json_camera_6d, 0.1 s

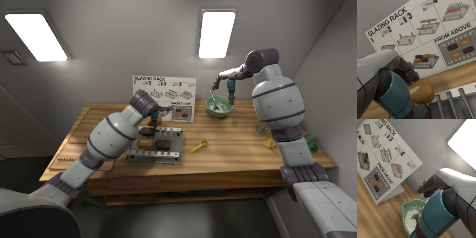R 239 -134 735, 0 68 73, -43 -66 62, 119, tips 21 -14 152, 30 130 154, 6 130 155. L -134 8 768, -1 68 73, 18 72 -67, 39, tips 21 -27 153, 34 -87 155, 9 -87 154. Base. Camera 726, 0 -68 -73
{"right": {"position": [0.239, -0.134, 0.735], "rotation": [-0.905, 0.309, -0.293, -0.426, -0.661, 0.618], "gripper": 0.119, "thumb": [0.021, -0.014, 0.152], "index": [0.030, 0.130, 0.154], "middle": [0.006, 0.130, 0.155]}, "left": {"position": [-0.134, 0.008, 0.768], "rotation": [0.984, -0.122, 0.131, 0.179, 0.725, -0.666], "gripper": 0.039, "thumb": [0.021, -0.027, 0.153], "index": [0.034, -0.087, 0.155], "middle": [0.009, -0.087, 0.154]}, "base": [0.000, 0.000, 0.000]}

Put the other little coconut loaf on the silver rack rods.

{"right": {"position": [0.239, -0.134, 0.735], "rotation": [-0.905, 0.309, -0.293, -0.426, -0.661, 0.618], "gripper": 0.119, "thumb": [0.021, -0.013, 0.152], "index": [0.030, 0.130, 0.154], "middle": [0.006, 0.130, 0.155]}, "left": {"position": [-0.087, 0.038, 0.767], "rotation": [1.000, 0.012, -0.005, -0.012, 0.730, -0.684], "gripper": 0.024, "thumb": [0.022, -0.035, 0.151], "index": [0.033, -0.084, 0.154], "middle": [0.009, -0.083, 0.153]}, "base": [0.000, 0.000, 0.000]}
